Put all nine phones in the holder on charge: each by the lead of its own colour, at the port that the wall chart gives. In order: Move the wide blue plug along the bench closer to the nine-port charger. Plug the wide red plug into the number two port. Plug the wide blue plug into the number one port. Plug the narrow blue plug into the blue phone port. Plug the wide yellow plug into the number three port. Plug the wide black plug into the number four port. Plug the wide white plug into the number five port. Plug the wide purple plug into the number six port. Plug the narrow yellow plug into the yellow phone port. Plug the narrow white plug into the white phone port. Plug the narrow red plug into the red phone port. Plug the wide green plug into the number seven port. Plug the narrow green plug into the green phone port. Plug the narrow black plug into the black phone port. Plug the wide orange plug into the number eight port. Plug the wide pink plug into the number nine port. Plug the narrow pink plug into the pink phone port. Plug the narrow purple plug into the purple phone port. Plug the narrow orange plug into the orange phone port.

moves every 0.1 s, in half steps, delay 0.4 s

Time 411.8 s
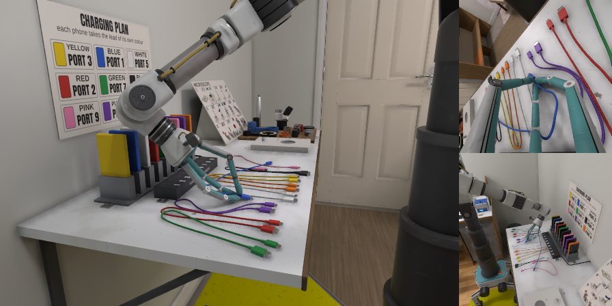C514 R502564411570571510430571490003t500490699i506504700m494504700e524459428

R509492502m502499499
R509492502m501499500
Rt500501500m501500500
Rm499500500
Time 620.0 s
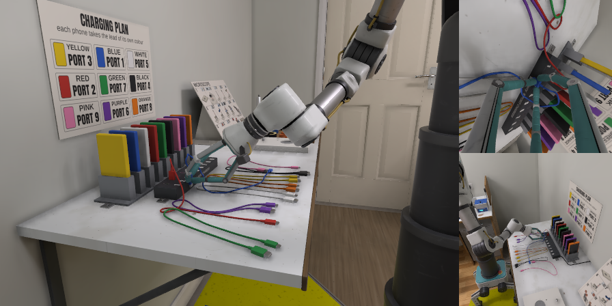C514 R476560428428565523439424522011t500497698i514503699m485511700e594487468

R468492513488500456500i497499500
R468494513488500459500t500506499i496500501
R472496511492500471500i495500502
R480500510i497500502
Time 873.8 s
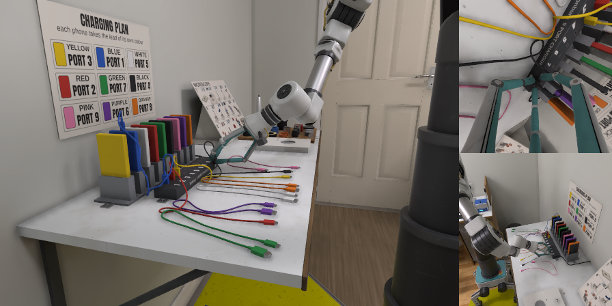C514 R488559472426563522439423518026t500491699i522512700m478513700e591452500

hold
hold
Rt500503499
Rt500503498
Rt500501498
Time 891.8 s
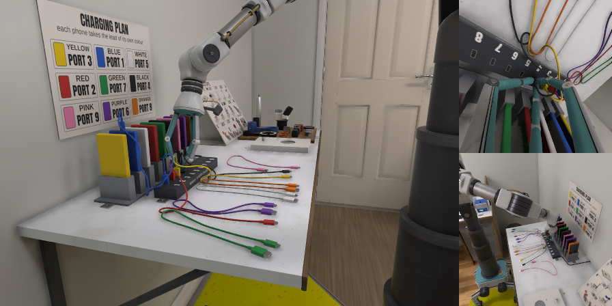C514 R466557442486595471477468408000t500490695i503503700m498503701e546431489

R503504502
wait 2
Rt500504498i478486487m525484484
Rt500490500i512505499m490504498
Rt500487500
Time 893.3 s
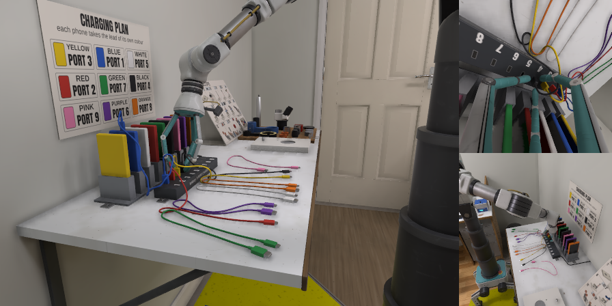C514 R466557442486595471477469408025t500480698i515509699m483510700e546432489

Rt500496502
R503502500t500495501
R503492500
R503482502t500495500
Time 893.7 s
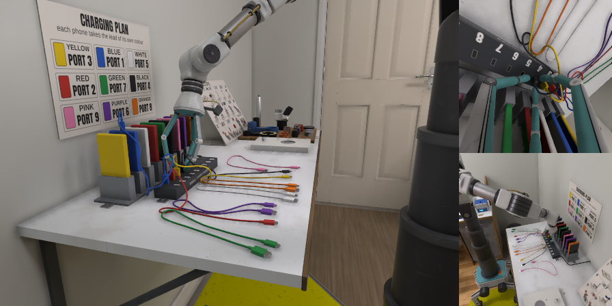C514 R466557442486595471477469408025t500479700i515509699m484509700e546431489

R503470502t500497499
R503464502t500502499e498476506
R508456503t500504499
R510448507t500503500
R513438512
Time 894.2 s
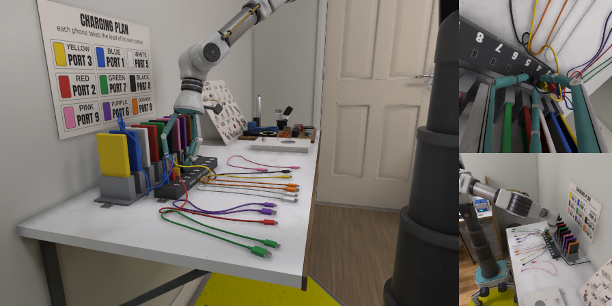C514 R466555442486595471477469408028t500474700i515509699m484509700e547430490

R513438512
R510456510
R506478505
hold
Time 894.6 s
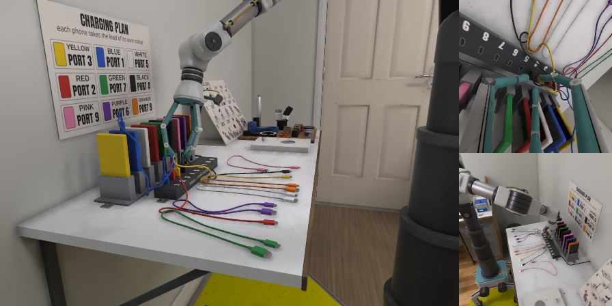C514 R467547443486595471477469408026t500477699i515509699m484509700e549424493

hold
hold
Rt500513500
hold
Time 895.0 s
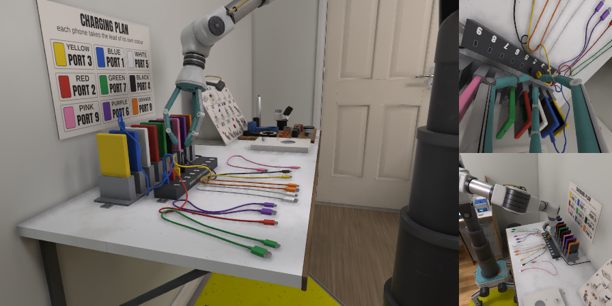C514 R468540444486595471477469408026t500477699i516509699m484509700e551421495

Rt500510500
hold
hold
hold
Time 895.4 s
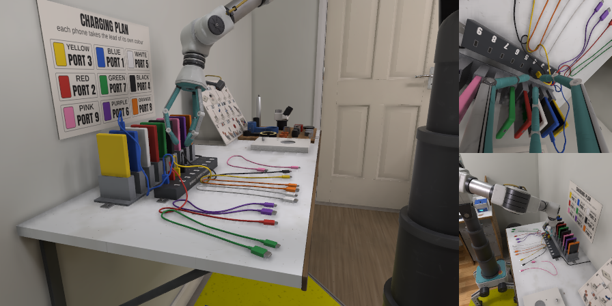C514 R468539444486595471477469408019t500488699i516509699m484509700e551421495

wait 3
R516498495504514491500
R530494487509526482500
R539492482511536476500e472478484
R543492480512538474500e469478482
R543494482513538472500e470484480
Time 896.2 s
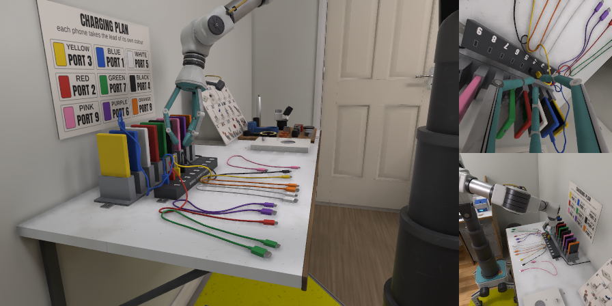C514 R468540444486595471477469408017t500491700i516509699m484509700e551421495

R543494482513538472500e471492478
R543496480513538472500e466490475
R544498478513538472500e463492472
R545502476513538472500
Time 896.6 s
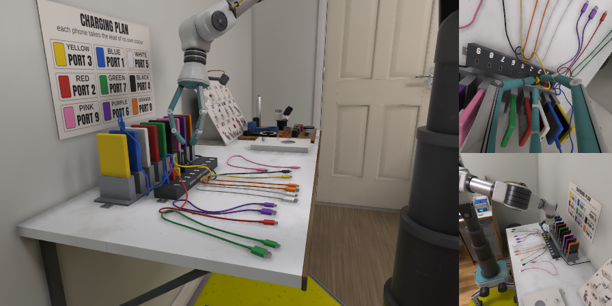C514 R475538442495598479455479413017t500491700i515509699m484509700e548417493

R546504475512538471500
R548506473512538471500
R549508472512538471500
R550510470513538472500
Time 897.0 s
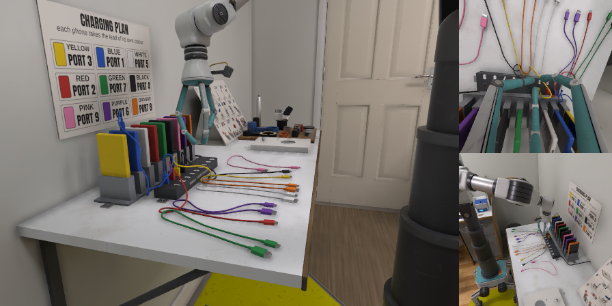C514 R484538438509599487431497427017t500491700i515509699m484509700e543415490

R551512468513538472500
R552516467512538474500
R552518467512538474500
R552518467513538472500e474516468
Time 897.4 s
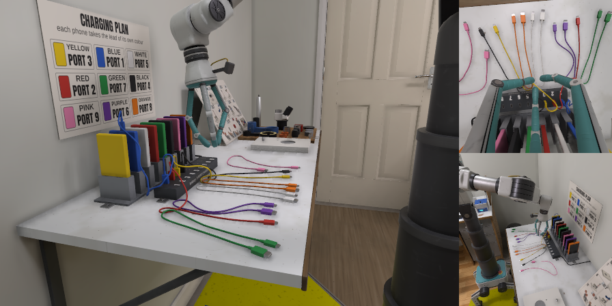C514 R491538434521597490419512443017t500491700i515509699m484509700e538416486

R551518466513538472500e474520465
R552518467513538472500e475522466
R552520467510538473500e482526471
R554520468510538473500
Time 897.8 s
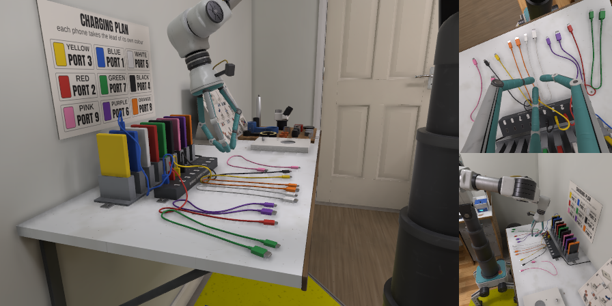C514 R501541428534594491411529464017t500491700i515509699m484509700e534419482

R556522469512538474500
R558526466513538472500
R560534467513538472500
R566546469512536474500
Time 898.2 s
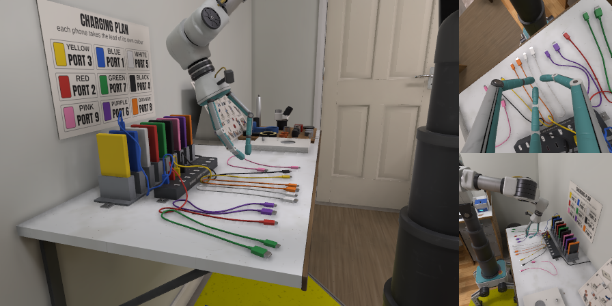C514 R510543422547587489412546487017t500491700i515509699m484509700e531422477

R568558473510532477500
R567568477508526483500e504556481
R560572483506518489500e504552481
R540554490502510494500
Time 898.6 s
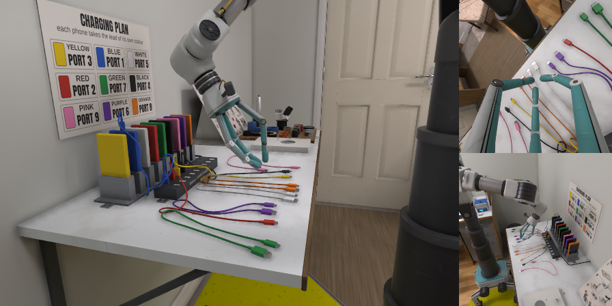C514 R522548415559579482422561513017t500491700i515509699m484509700e531429474

R521530496
hold
hold
hold
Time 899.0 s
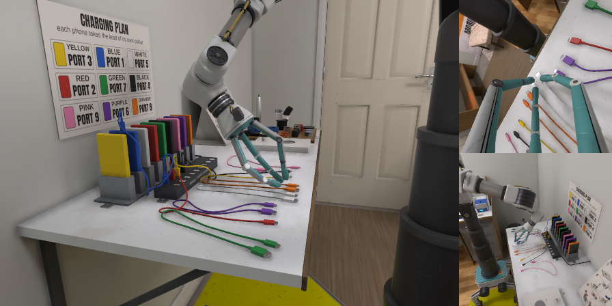C514 R532559411563574477430567525017t500491700i516509699m484509700e532438472

R502512501500508500500
R502522501500516500500
R502528501500518500500
R502524501
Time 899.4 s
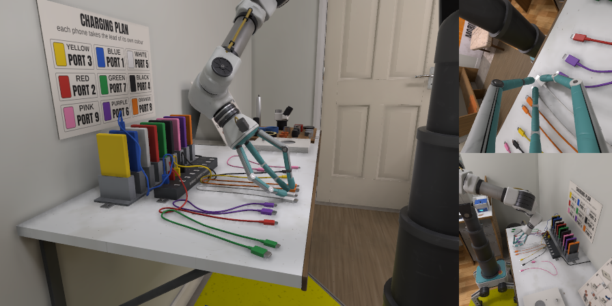C514 R533560411563574477430567525017t500491700i516509699m484509700e532438472

R502516501
hold
hold
Rm501501500
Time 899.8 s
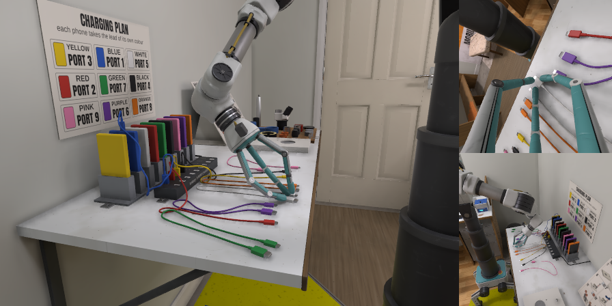C514 R532564410561574471433567531017t500491700i516509699m484509700e534441472

Ri500501501m502502500
Ri494498501m507499500
Ri494499501m506500501
Ri494499501m506499501
Ri492499500m507499501
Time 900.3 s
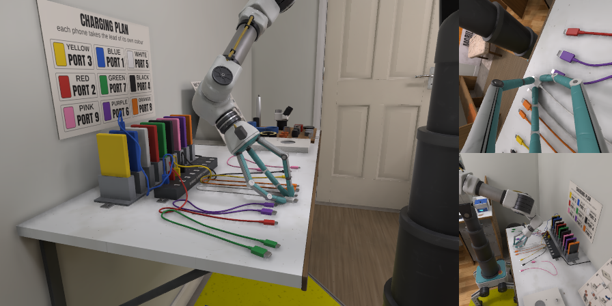C514 R532565410561574471433567531016t500491700i515508699m485508699e534442472

Ri489498498m509498499
Ri487498496m511497497
Ri488500496m511498496
Ri488501496m510500496
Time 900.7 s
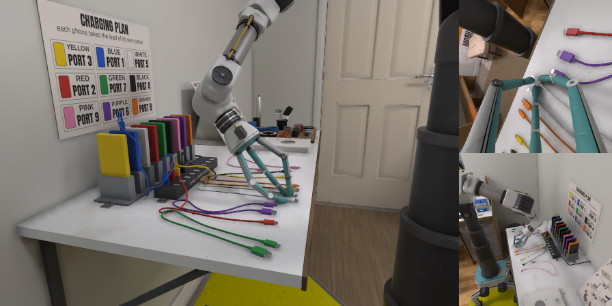C514 R532564410561574471433567531012t500491700i513506702m488506702e534442472

Ri489502497m510502497
hold
hold
R500492503
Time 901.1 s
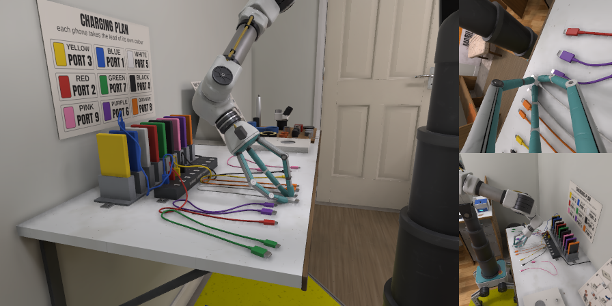C514 R532565410561574471433567531011t500491700i512506701m488506701e534442472

R498482503
R498474503
R499474502
R500482503
hold
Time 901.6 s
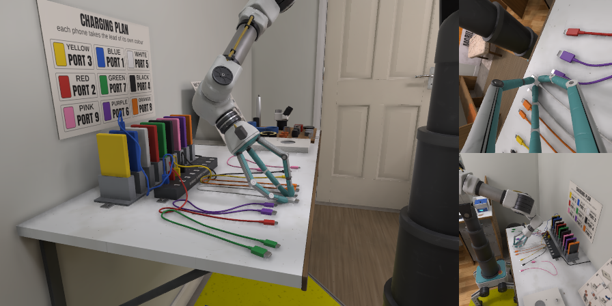C514 R532564410561574471433567531012t500491700i512508701m487508701e534441473

hold
hold
R494484511506500515500
R487466520513498530500
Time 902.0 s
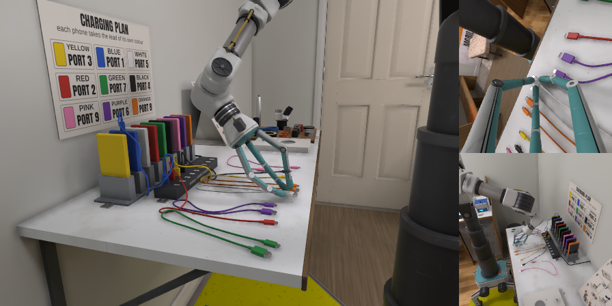C514 R531560411561574472433567531013t500491700i512508701m487508701e534438474

R480452530516496542500e527432558
R480452533515496544500e545450564
R477456540515496544500e560466567
R474464548515498544500e567478565
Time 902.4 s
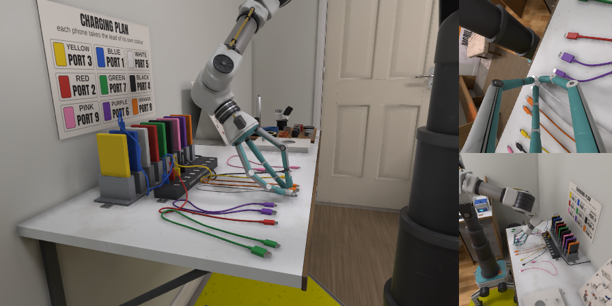C514 R529557413553581476426559534013t500491700i512508701m487508701e535434477

R468472559516498545500e573488562
R466480572516498545500e574494555
R463486582516496545500e576494552
R461492588516496545500e586508549
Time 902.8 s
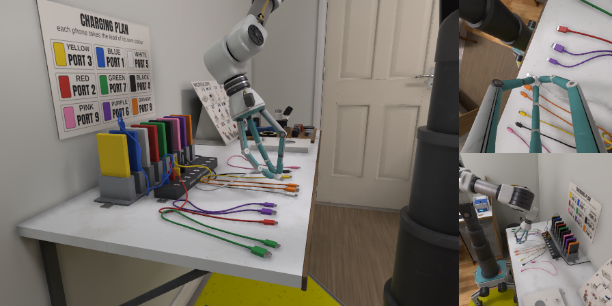C514 R524551420534593484415538536013t500491700i512508701m487508701e544426489

R460494590516496545500e589516544
R461496593516496545500
R461498593518496546500
R461500588518496546500
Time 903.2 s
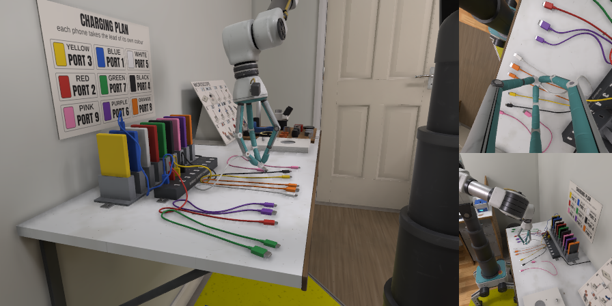C514 R516548433509599494407510536013t500491700i512508701m487508701e558425499

R464506578518498546500
R470512567515496546500
R473522552515496546500
R476528545515496546500
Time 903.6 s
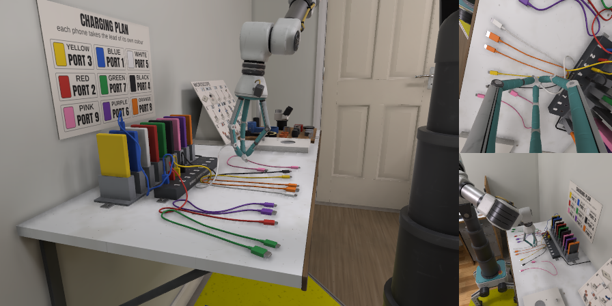C514 R507547450483598504408482534013t500491700i512508701m487508701e573428505

R479536534518496546500e532552491
R480538527518496546500e525556486
R480542523516496545500e513560480
R480544520513496540500
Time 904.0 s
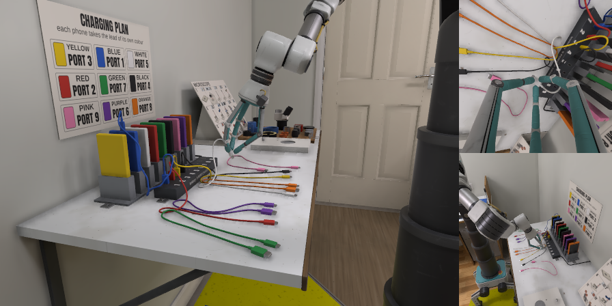C514 R500550461458590512415456530013t500491700i512508701m487508701e584434506

R481542516510496527500
R481538508
R486524505502498507500
R492512501
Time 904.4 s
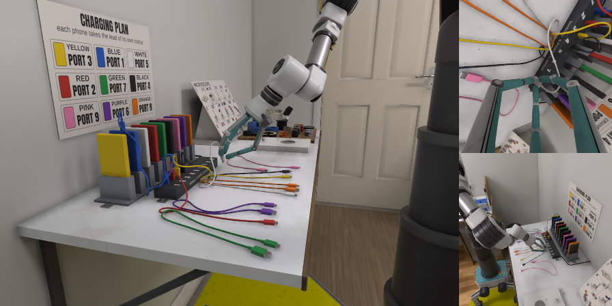C514 R495555466436575520429433523013t500491700i512508701m487508701e588443503

hold
hold
Rt500503500i497496497m505496497
Ri497495497m506494497
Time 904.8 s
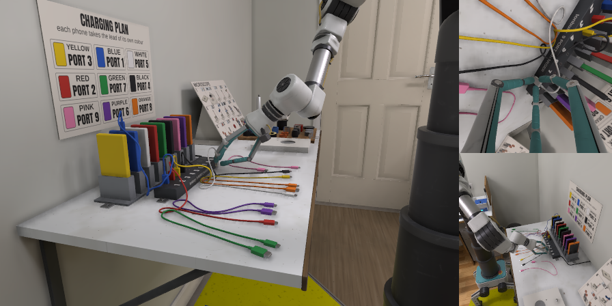C514 R491560467431570521433428520013t500491700i512508701m487508701e587448501

Ri496494497m507494497
Ri492496497m510495496
Ri488499497m512498496
Ri485502497m513500496
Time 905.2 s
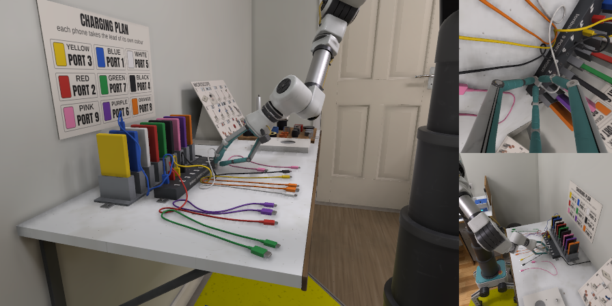C514 R491560467431570520433428520010t500494700i513505700m488505700e587448501

hold
hold
hold
hold
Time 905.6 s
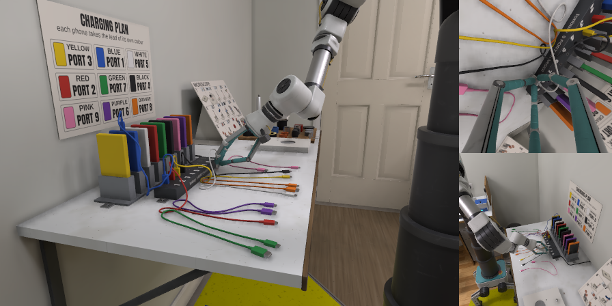C514 R491560467431570520433428520008t500494700i513504700m489503699e587448501

R500502503502502511500
R498500503506500519500
R493502502506500519500
R488500503503500512500
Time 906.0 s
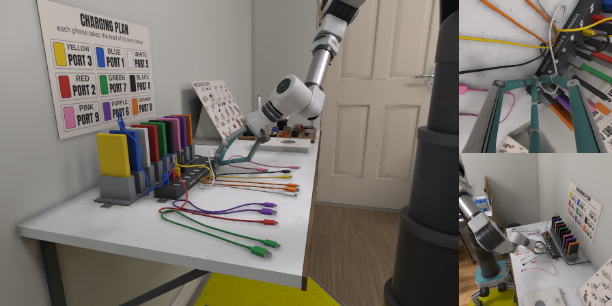C514 R491560467431570520433428520008t500494700i513507701m489503699e587448501

R485500504
R488502503
R490502503
R492500504
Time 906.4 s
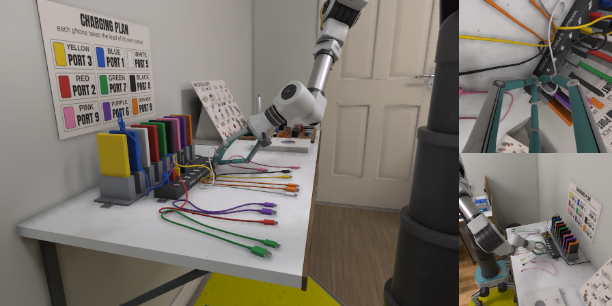C514 R490559468425562523440422518008t500494700i513507701m489503699e587451500

Rt500499500i495497498m503504500
R493500502i492497497m505505500
Ri490497497m508506500
Rt500501500i487498496m510505499
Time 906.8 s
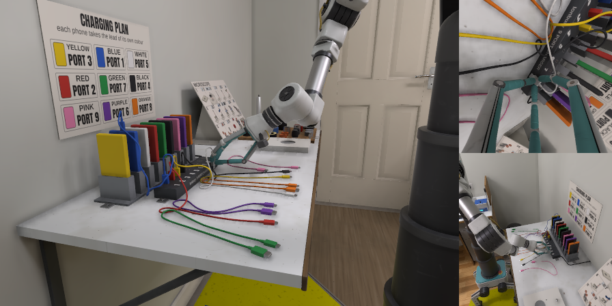C514 R488559469425562523441422518009t500494700i512506700m488504700e587452499

Rt500502500i486500497m513503498
Rt500503500i500506498m501507499
Rt500504499i503507498m498508498
Rm498507498
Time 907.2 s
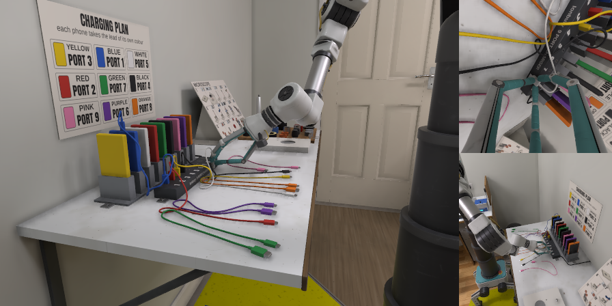C514 R488559469425562523441422518010t500493700i512505700m488507701e587452499

Ri508504500m493502499
Ri507500501m494498501
Ri504498502m497496502
Rt500504498i500497501
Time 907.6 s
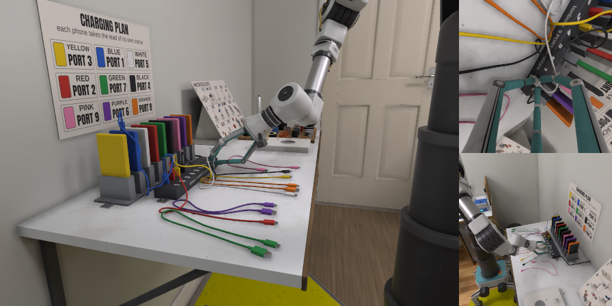C514 R488559469425562523441422518017t500493700i515511698m487515699e587452499

hold
Rt500505498i499499500
Rt500505499
hold
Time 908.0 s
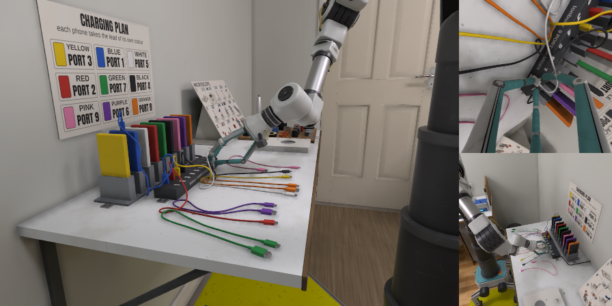C514 R488559469425562523441422518022t500493699i521510700m481511701e587452499

Rt500505500
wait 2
Rt500504499i503504500m495502498
Rt500503498
hold
Rt500502497m499501500
hold
Rt500503499
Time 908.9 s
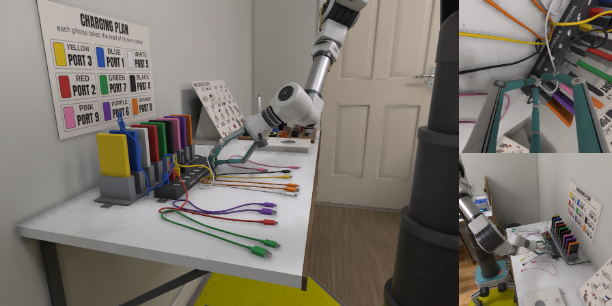C514 R488559469425562523440422518023t500494700i521511700m479512700e587452499

Rt500503501
Rt500504501
Rt500504501
Rt500503501
